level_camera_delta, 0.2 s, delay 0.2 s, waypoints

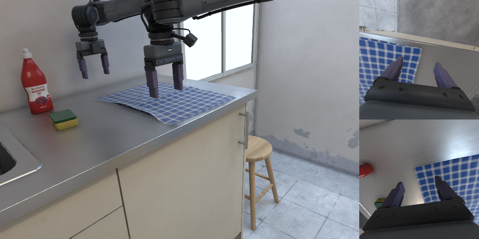R -339 185 982, 0 100 0, 72 0 69, 79. L -48 186 683, 0 100 0, -72 0 -70, 80. Base. Camera 1203, -2 38 93, 100 7 0

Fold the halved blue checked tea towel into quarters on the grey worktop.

R500500500 L500500500 B468554368
